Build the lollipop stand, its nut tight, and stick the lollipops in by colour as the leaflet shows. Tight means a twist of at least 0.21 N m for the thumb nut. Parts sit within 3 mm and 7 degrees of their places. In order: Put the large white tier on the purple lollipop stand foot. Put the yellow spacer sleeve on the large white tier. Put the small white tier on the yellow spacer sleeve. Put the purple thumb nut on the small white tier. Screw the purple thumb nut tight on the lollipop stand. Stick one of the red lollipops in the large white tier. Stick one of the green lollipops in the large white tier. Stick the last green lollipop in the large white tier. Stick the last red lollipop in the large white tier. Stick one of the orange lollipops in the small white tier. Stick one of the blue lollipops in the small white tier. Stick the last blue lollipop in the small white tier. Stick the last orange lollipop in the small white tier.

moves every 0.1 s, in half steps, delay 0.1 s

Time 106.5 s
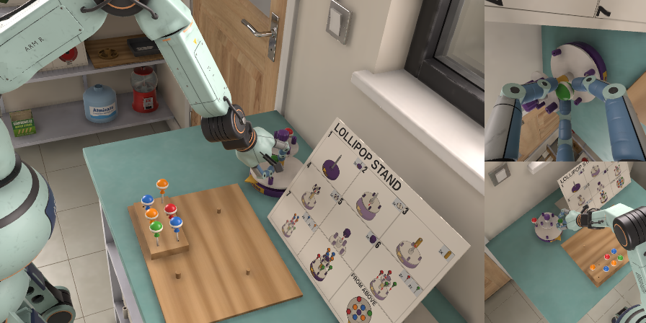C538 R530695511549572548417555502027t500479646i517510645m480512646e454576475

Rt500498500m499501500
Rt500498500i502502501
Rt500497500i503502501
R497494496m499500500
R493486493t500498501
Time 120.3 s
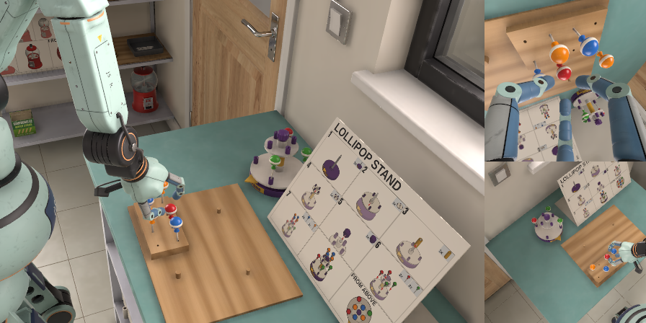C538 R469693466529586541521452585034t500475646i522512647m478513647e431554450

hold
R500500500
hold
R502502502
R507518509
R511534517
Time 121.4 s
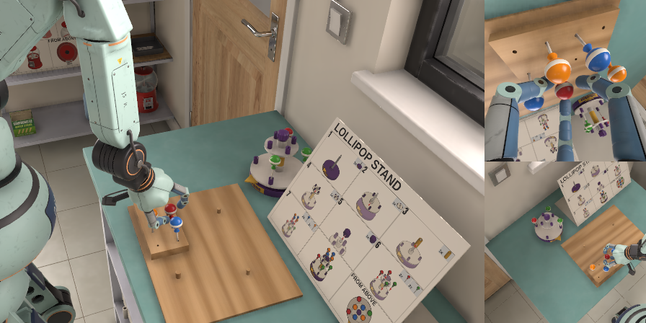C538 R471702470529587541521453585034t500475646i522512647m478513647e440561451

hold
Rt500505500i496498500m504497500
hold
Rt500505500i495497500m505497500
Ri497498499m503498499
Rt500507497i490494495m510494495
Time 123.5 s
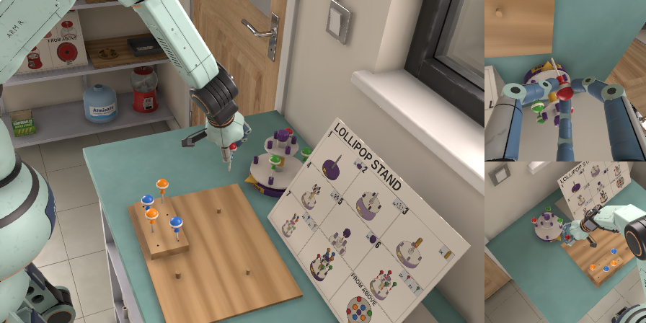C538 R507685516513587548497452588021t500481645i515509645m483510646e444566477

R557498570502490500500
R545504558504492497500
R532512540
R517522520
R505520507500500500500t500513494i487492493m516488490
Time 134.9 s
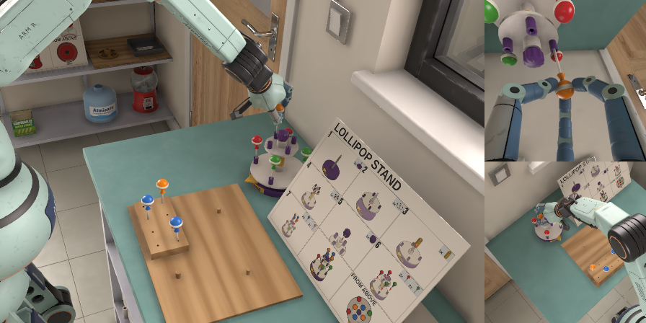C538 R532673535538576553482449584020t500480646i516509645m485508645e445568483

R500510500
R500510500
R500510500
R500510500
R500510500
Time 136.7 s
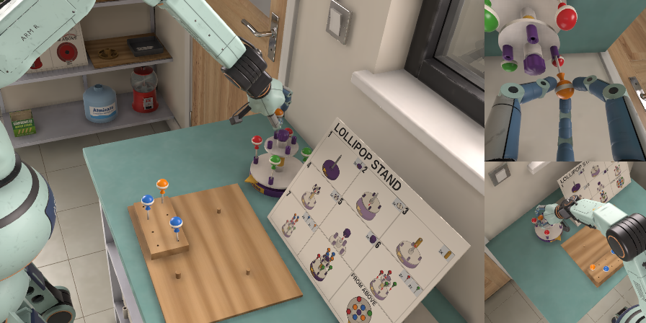C538 R532676535538576553482449584026t500478646i518510646m483510646e446570483

hold
Rt500499500i502501500m497502500
Rt500499500i502502500
R500494498i502502501m497502501
R495486493t500499501
R492478487
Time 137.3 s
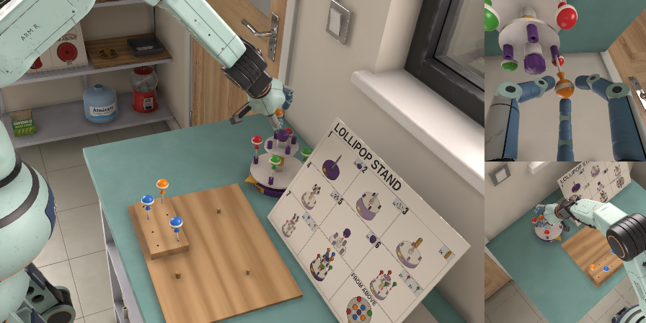C538 R531674534538576553482449584033t500475646i522512647m479512646e446568483

R490470485
R482470476m499500500
R473478466498498500500
R462492449497496496500
R449508433497494492500
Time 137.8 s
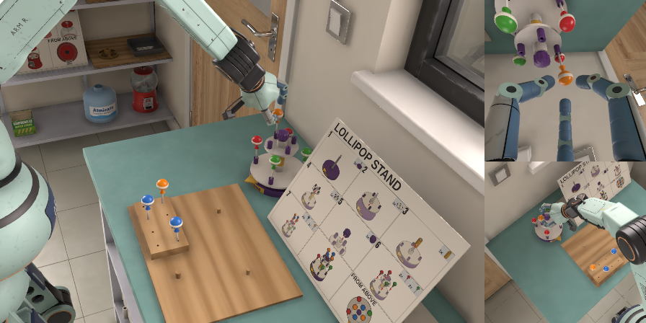C538 R525668525538576553480450585034t500475647i522513647m478513646e439561478

R439520420495490491500
R434526413492486489500
R430530410490486487500
R429530408490484485500
R429530408489482483500
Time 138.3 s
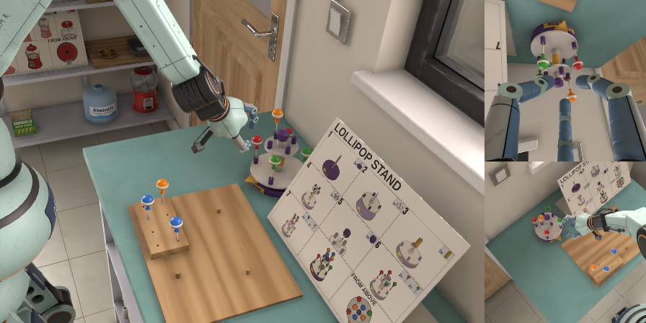C538 R507675502541574553465459584034t500475647i522513647m478513646e433555468

R429532408489482483500
R430532410489482483500
R430530410489482483500
R429530408490484485500
R430530410490484485500
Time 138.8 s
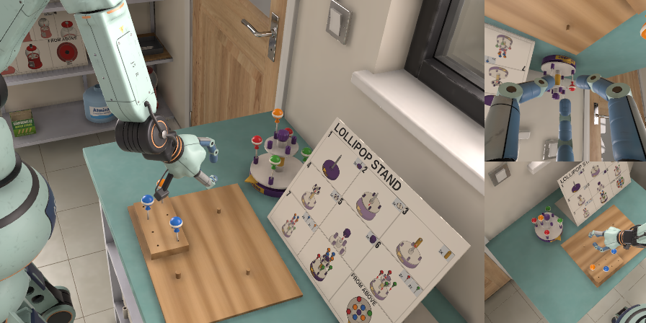C538 R487683476545572553447475581034t500475647i522513647m478513646e433555453

R434530415490486487500
R442528424493490491500
R450526435495492493500
R460526447495492495500
R477526467
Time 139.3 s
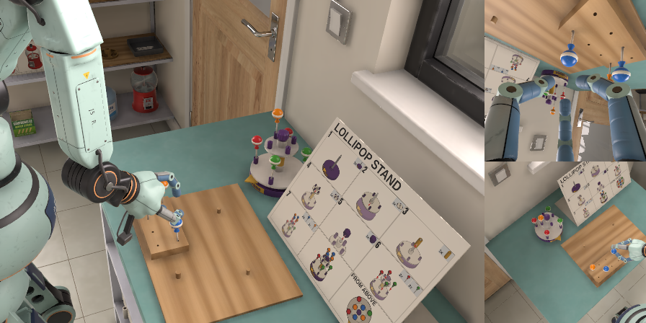C538 R472690457547571553437485576034t500475647i522513647m478513646e433560435

R492528489498498498500
R502522502
hold
hold
hold
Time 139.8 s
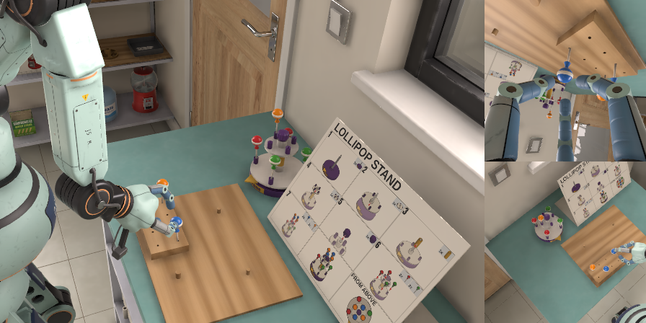C538 R471694456547571553436486576034t500475647i522513647m478513646e436564432

R507516507
R516534514
R517534516
R512526512
R505514507
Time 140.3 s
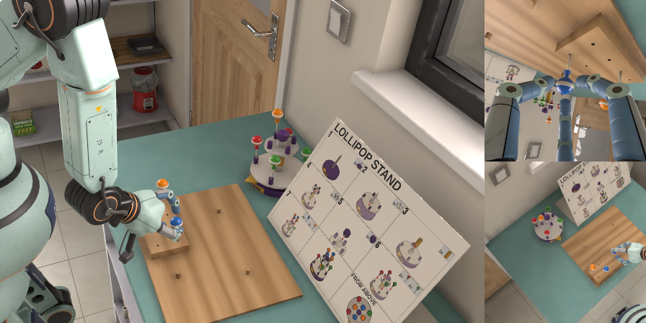C538 R475701459547571553436486575034t500475647i522513647m478513646e442570432

hold
hold
R500500500t500506500i495497500m504498500
hold
Ri495497500m504498500
Rt500502499i498499499m501499499
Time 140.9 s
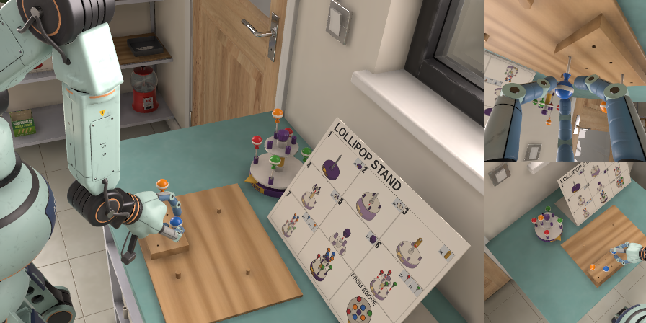C538 R475702459547571553436486576026t500480647i518510647m481511647e443570432

Rt500506497i493496496m507496496
Rt500507497i493496496m508495496
R500498500t500507497i493496496m508495496
R500482500t500509496i490494495m511493495
R502462502t500511495i487493493m514492493
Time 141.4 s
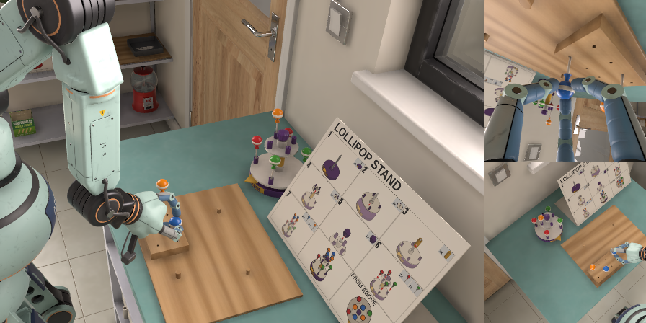C538 R475701459547571553436486576021t500482646i515509645m482511645e442569433

R515448516
R531442534500498502500
R553444557500496502500i488493494
R572448574502494500500
R579454583502492500500
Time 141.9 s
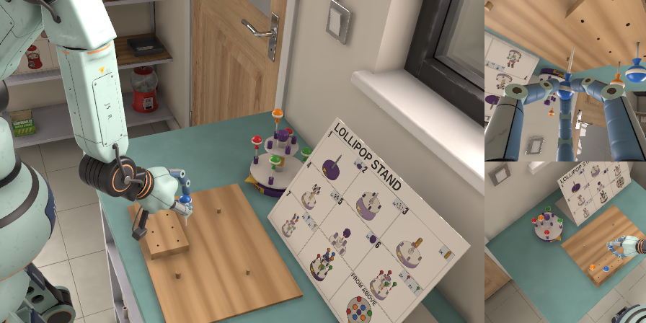C538 R484687468545571553435486574020t500483646i515509645m482510645e434558448

R584458586500492502500i487493493m514491493
R584460586500490502500t500512494i486492492m516490491
R584460586502490500500t500514493i484491490m518489490
R584460584502490500500i483490490m519489490
R586460588500490500500t500514493m519489489
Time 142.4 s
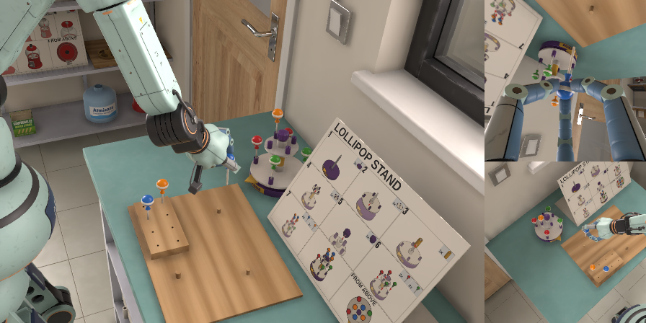C538 R506675492539572558429484568020t500483646i514508645m482510645e436557462

R586460588500490502500t500515493
R584460586502490502500
R584460584502492500500
R581462583502492500500
R577470579502494500500t500514493i485491491m519490490
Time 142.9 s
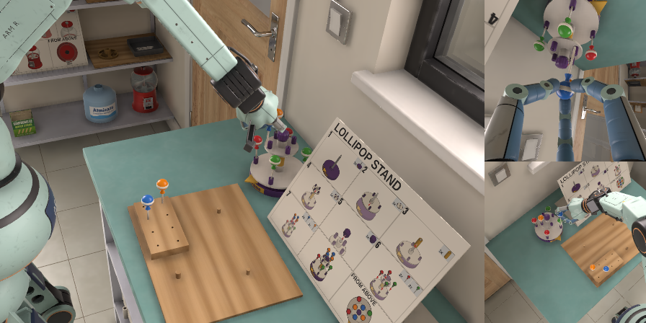C538 R530664516532572561423483561019t500483646i514508645m483510645e444564472

R567484569502496500500
R550510551500496500500
R531532530
R514538514t500513494i485491492m518490491
R503532504t500510495i488493494m515491492
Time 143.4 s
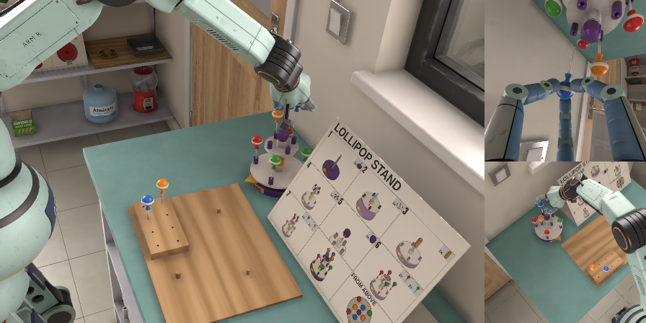C538 R543666530529573562420482558019t500483646i514508645m483510645e452575478

R500518498t500508496i491495496m512493494
hold
Rm511493494
hold
hold
R498504498498500498500
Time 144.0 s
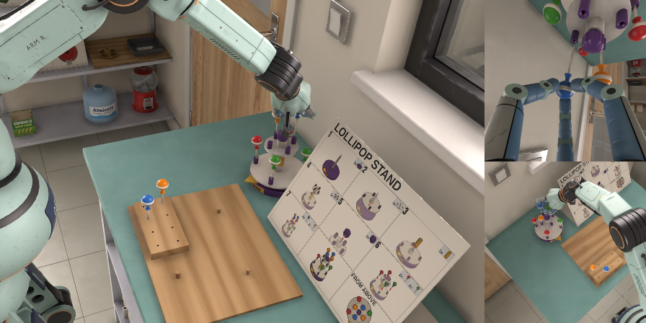C538 R543669530530572562421483558020t500483646i515509645m482510646e453576478

R498508498495500497500
R498510500496500499500
R500508500
R502508500
R500508500
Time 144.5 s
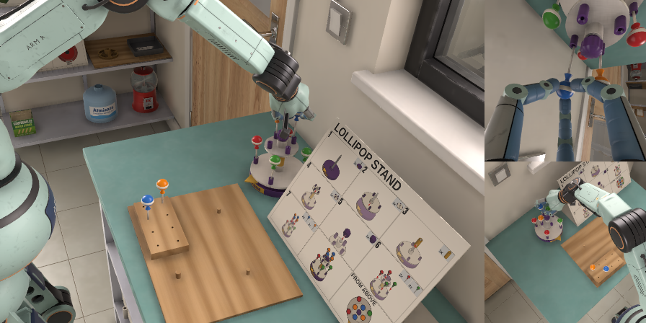C538 R543671530530574560420485559020t500483646i515509645m482510646e453576478

R500508500
R500508500i490494495m512493494
R500510500
R500510500
R500510500
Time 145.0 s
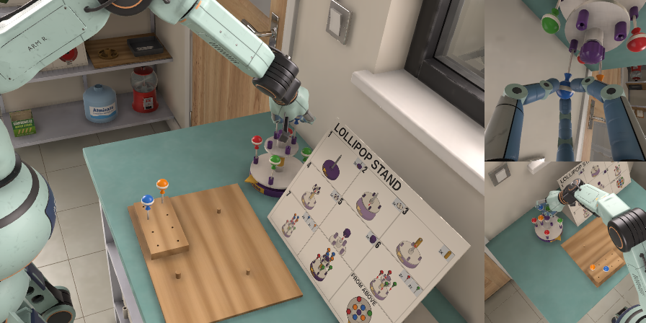C538 R543674530530574560420485559020t500483646i515508645m483510646e454578478

R500510502
R500510502
R498510500t500509496i489494494m514492493
R500500500t500512495i486492493m517490491
Ri486492492
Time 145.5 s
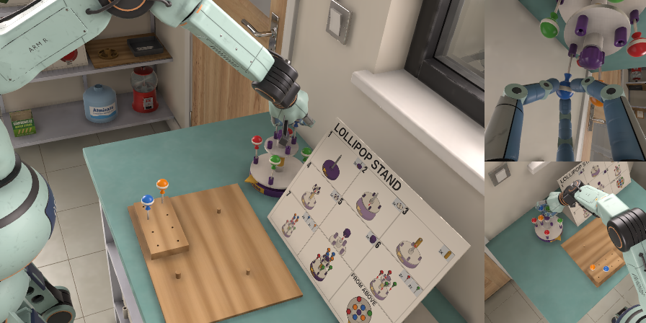C538 R543675530531574560420485559020t500483646i514508645m482510646e454578478

Rt500512494
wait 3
Rt500508496i490495495m511493494
Rt500502499i498499499m503498499
Rt500499500i501501500m499501500
Rt500497500i503502500m497502500
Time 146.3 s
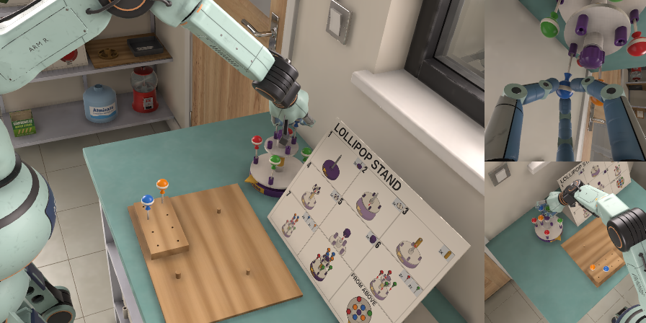C538 R543675530531574560420485559022t500481646i516508645m482510646e454578478

Rt500496500i503502500m497502500
hold
R498500500t500498500i502502500m499500500
Rt500498500i503502500m499500500
R500496498i503502501
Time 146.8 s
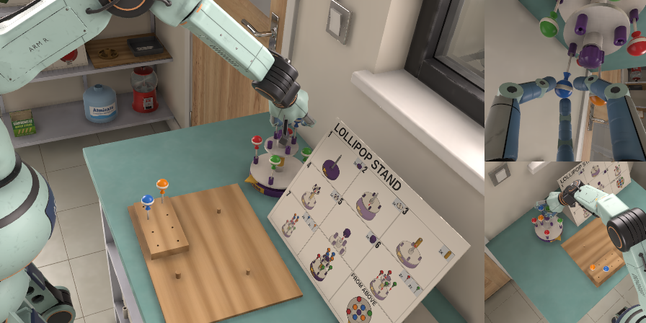C538 R543675530530574560420485559030t500477646i519511645m479512646e454578478

R497490494t500498500
R494482489t500499501m499501501
R491474483t500499501
R486472478
R473476472500500502500
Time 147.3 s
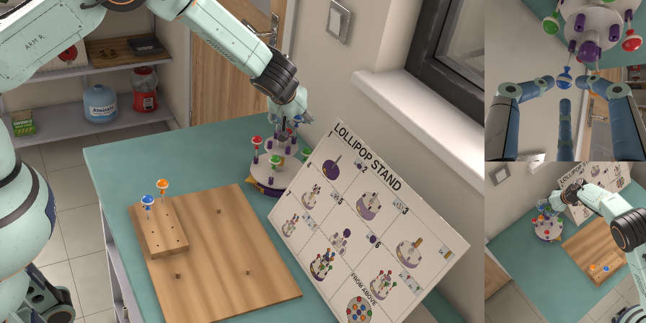C538 R541670526531574560420485559034t500475647i521512646m478513647e451574476

R456486460501502504500
R436502449503502508500
R420518441505504509500
R409526435506506513500
R401528432504506516500
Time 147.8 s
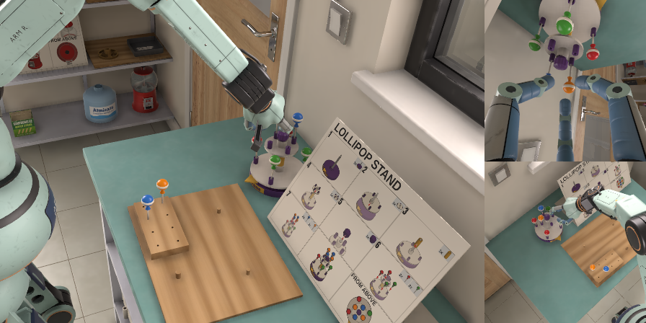C538 R522671512528573562424477561034t500475647i521512646m478513647e443564469

R401530432505506517500
R399532432507506519500
R401532432507506519500
R401530432507506521500
R400530430507506521500
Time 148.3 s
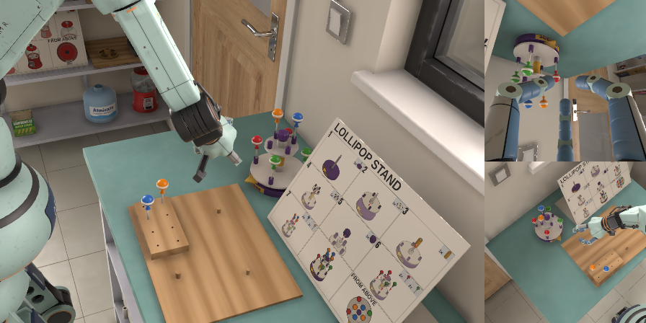C538 R495679494521573565434462564034t500475647i521512646m478513647e438558459

R401532432507506519500
R399532432507506517500
R405530434507506517500
R414528440504504516500
R423528449504502512500
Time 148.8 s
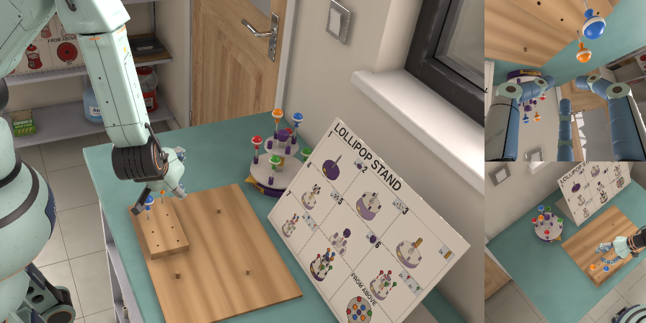C538 R468687476514571569444448565034t500475647i521512646m478513647e436559445

R433528460503502508500
R449528471501502506500
R472528490
R491524505
R497512507
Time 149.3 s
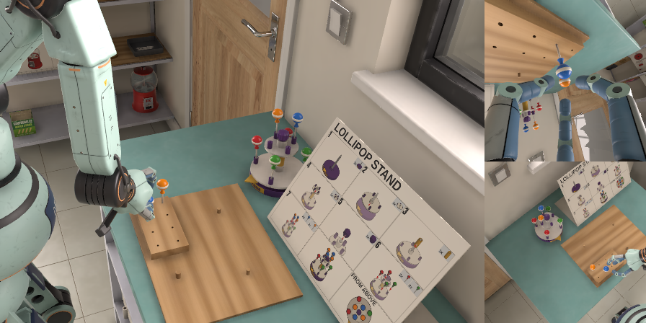C538 R457694471513570570447445565034t500475647i521512646m478513647e438564437

R498504502500500502500
hold
hold
R503516510
R505534517
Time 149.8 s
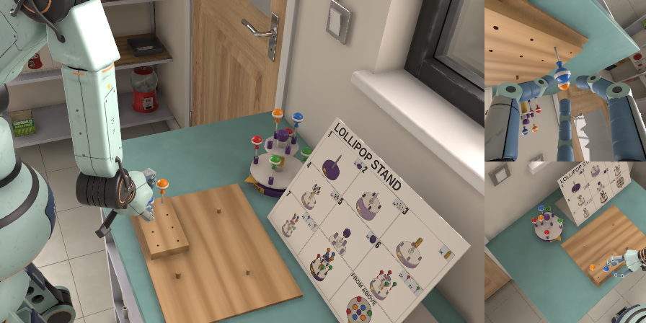C538 R457696472512570570448444565034t500475647i521512646m478513647e440565437

R503536520
R503526518
R502514510
hold
R500500500
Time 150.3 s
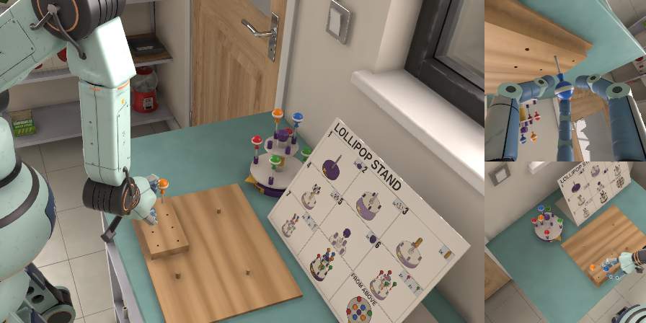C538 R458702475512570570448444565034t500475647i521512646m478513647e446571438

hold
Rt500506500i496498501m505497500
hold
Rt500505500i496498500m505497500
Rt500504499i495497498m505497498
Rt500507496i491495495m509494495
Rm509494495
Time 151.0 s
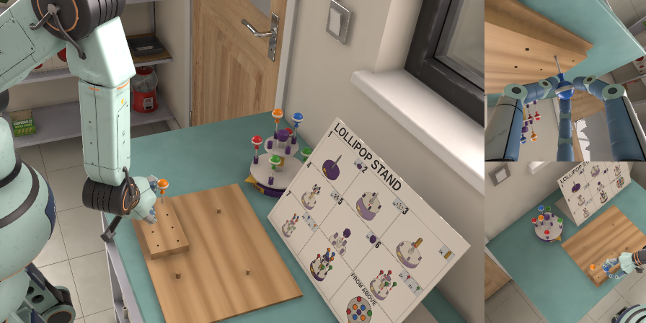C538 R458702475512570570448444565024t500480647i517510647m482510647e446571438

R500498500t500507497
R500482500t500509496i490494495m511493494
R502464502t500511495i487493494m513492493
R514450510t500512495m514492493
R532444523500504500500
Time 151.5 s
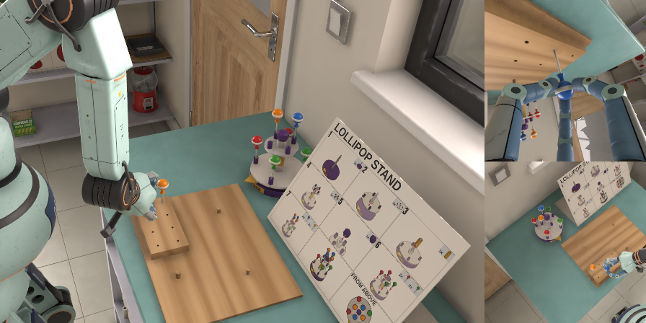C538 R458696476512570570448445565021t500481646i516509646m483510646e441564441

R557446542500508500500i487492493m514491493
R577452555502514500500t500511495m513491493
R589458563504518499500m514491493
R593462565504520497500t500512494i486491492m515490491
R595464566504524497500t500514493i484490491m517489490
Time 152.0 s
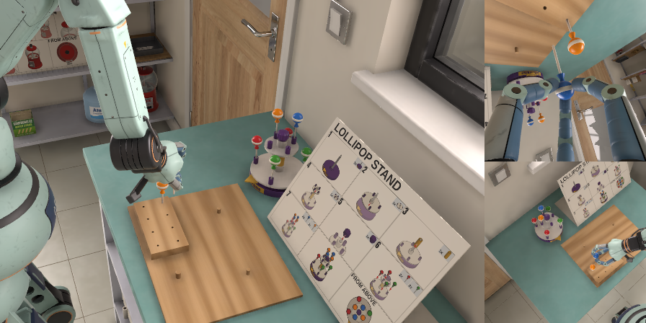C538 R477683489520570569456444570021t500482646i516509646m484510646e436557456

R595464566504526497500
R595464568504526497500
R595464566504526497500
R593464565502524498500
R593466565502522498500
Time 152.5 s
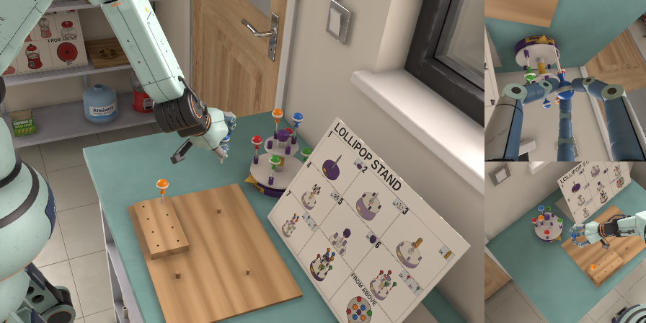C538 R504673507536568564472443577021t500482646i516509646m484510646e435557468

R584470560504518497500
R575476551502514498500
R563484543502512498500
R552494535
R531510520500504500500
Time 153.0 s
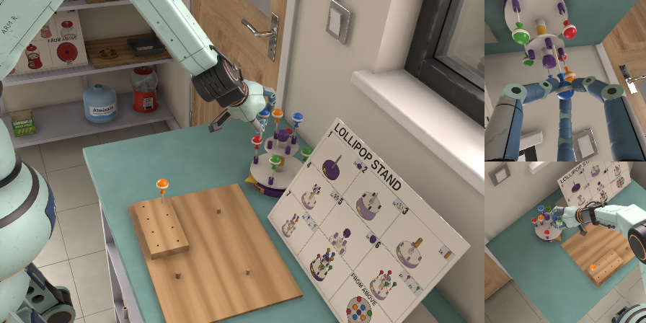C538 R524666522545567560482442579021t500482646i516509646m484510646e439561475

R513520508t500512495i487491493m514490492
R504516501t500510495i489492494m512491493
Rt500510496i490492495m511491494
hold
hold
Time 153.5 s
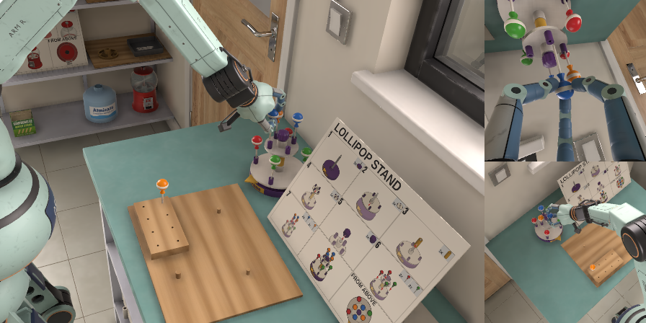C538 R527669523545567559482442579021t500481646i516509646m483509646e441563476

hold
R502504498502500498500i491493495m510492494
R503506493504500497500t500510496m510492495
R503508495
R502508498i492494496m510493495
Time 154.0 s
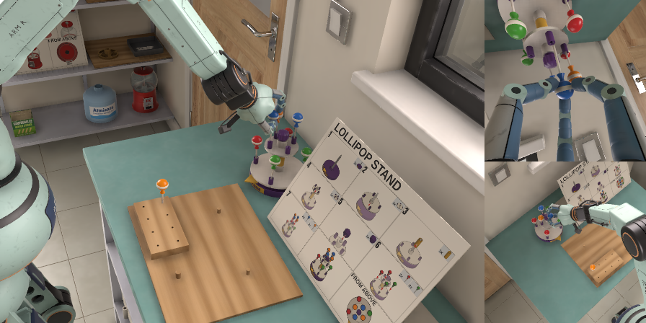C538 R528670522546566560482441579021t500481646i516509646m483509646e442564475

R500508500
R498506500
R498508502m509493495
R500508502t500509496i493494496
R502510500m508493496
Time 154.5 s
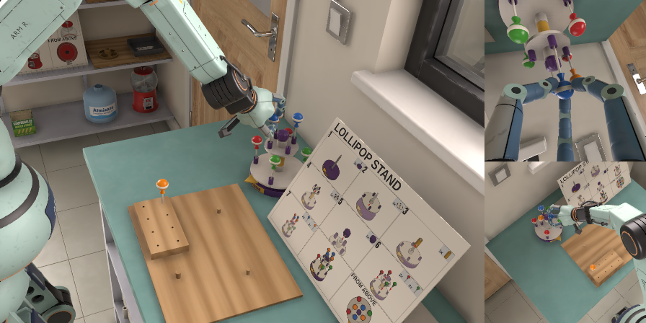C538 R528672523546565560482441579022t500481646i516509646m483509646e444565476

R500510498
R500512500
R500510500
R500510500
R500508500
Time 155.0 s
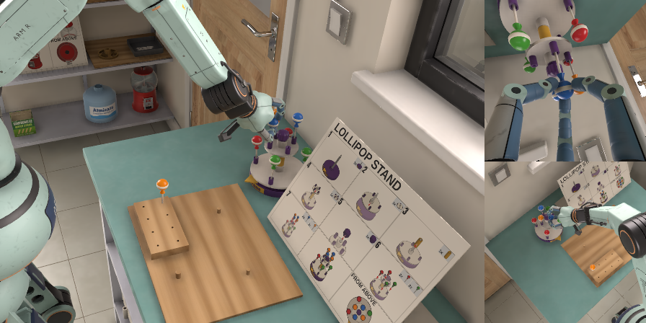C538 R528675522546565560482441579022t500481646i516509646m483509646e445566476

R500506500
Rt500511495i492492495m511491494
R500500500t500512494i490491494m513490492
Rt500513493i488490493m515489491
Rm514489492
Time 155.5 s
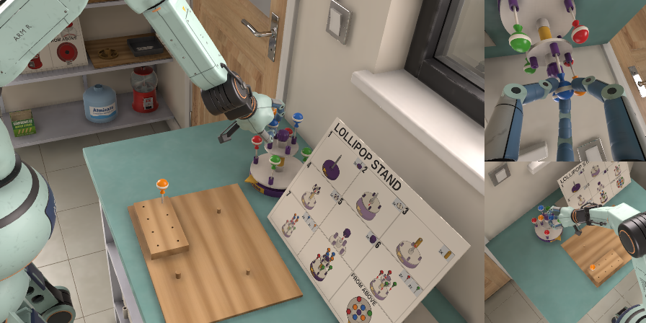C538 R528676522546565560482441579021t500481646i516509646m483509646e445566476

hold
Rt500513494
hold
Rt500512495i489491494m512491493
Rt500506498i495496498m506496498
Rt500499500i501500500m499500500
Rt500498500i502501500m498501500
Rt500496500i503502500m497502500
hold
R500500500t500499500i502501500
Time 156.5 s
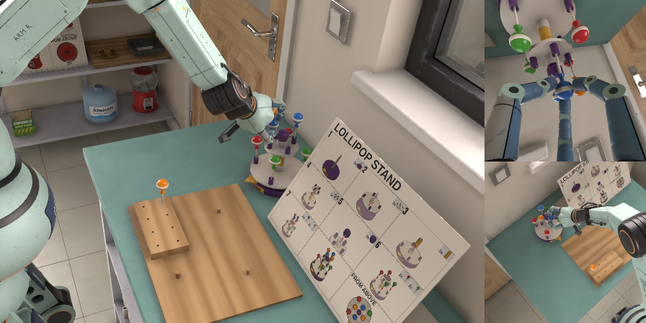C538 R528676522546565560482441579028t500477646i518511646m481511646e445566476

Rt500499500i502501500m499501500
Rt500499500i502501500m499501500
R497494496t500498500i502501500m499501500
R493486491m499501500
R488478486
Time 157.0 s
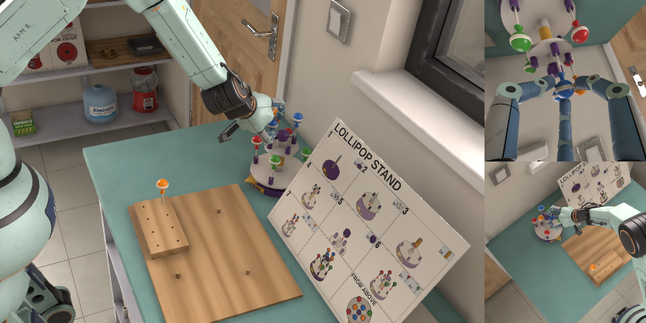C538 R527674522546565560482441579033t500475646i521512646m479512646e444565475

R485474482
R478478475500500502500
R463484467501500504500
R443500460501500508500
R426518453504500514500
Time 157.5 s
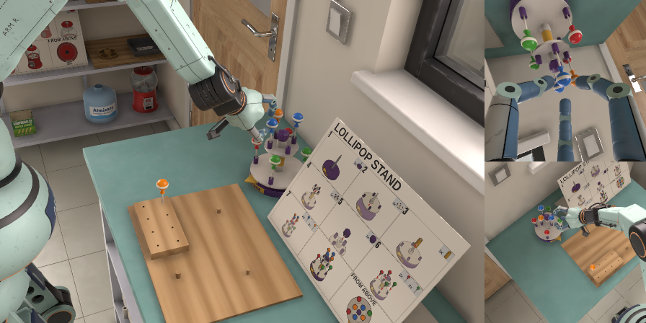C538 R518670514544566560484440578034t500475646i521512646m478513646e437559471

R415530448505500519500
R406536443508500525500
R402538442508502527500
R402540442508502529500
R402540444508500529500
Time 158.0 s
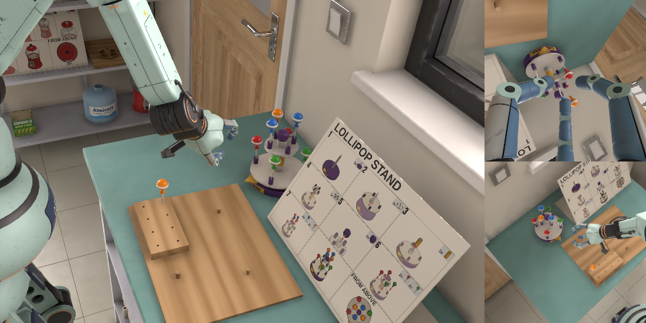C538 R492679499531570564499432574034t500475646i521512646m478513646e435557462

R404540444506500529500
R411538447506500525500
R418536452505500521500
R431534462504500516500
R443532472502500512500
